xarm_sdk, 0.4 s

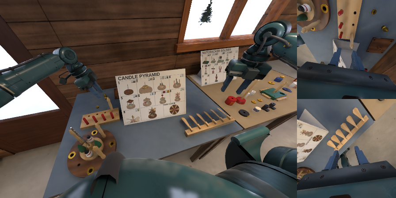R 328 -472 280, -1 0 -100, -57 -82 1, 50. L 579 109 203, -5 -31 -95, 99 -15 -1, 34. Base. Head -17 43. Camera 108 -24 548, 69 -21 -69, -29 -96 0
right.set_servo_cartesian([328.5, -471.8, 279.7, 179.7, 0.4, -34.5])
right.set_gripper_position(383)
left.set_servo_cartesian([578.9, 108.5, 202.8, -179.6, 18.2, 81.4])
left.set_gripper_position(260)
base.move(0.0, 0.0, 0.0)
head.move(-17.2, 43.4)

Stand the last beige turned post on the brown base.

right.set_servo_cartesian([328.5, -471.9, 279.4, 179.7, 0.4, -34.5])
left.set_servo_cartesian([600.2, 99.7, 174.3, -180.0, 19.9, 89.7])
head.move(-17.3, 43.4)
